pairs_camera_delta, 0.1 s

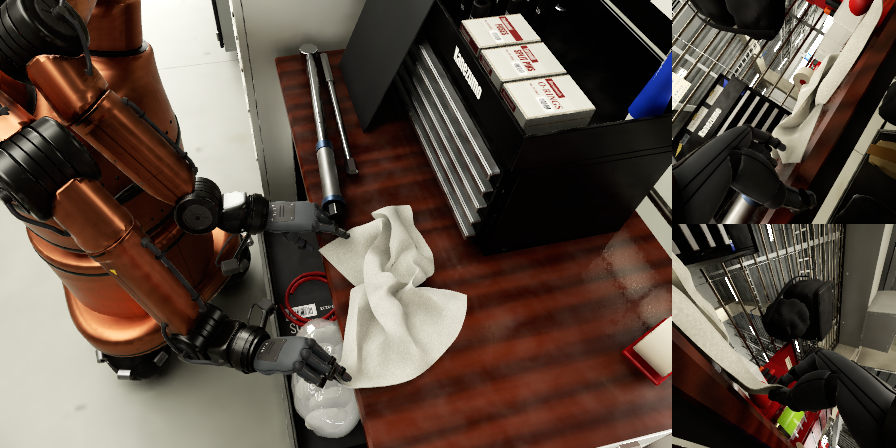R 7 207 677, 83 54 15, 41 -41 -82, 0, tips 13 35 105, 15 43 106, 5 38 53, -8 36 47. L -17 28 846, 56 41 72, -83 30 47, 41, tips 13 -2 105, 13 -76 106, 5 -37 63, -8 -33 56. Camera 1417, 1 -60 -80

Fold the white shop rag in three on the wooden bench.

R: position x=+0 y=+0 z=+0 thumb thumb_x=+1 thumb_y=+16 thumb_z=-6 index index_x=+2 index_y=-16 index_z=-7 middle middle_x=+0 middle_y=+0 middle_z=+0 ring ring_x=+0 ring_y=-1 ring_z=+1 | L: grip=+1 thumb thumb_x=+0 thumb_y=+0 thumb_z=+0 index index_x=+0 index_y=+0 index_z=+0 middle middle_x=+0 middle_y=+0 middle_z=+0 ring ring_x=+0 ring_y=+0 ring_z=+0
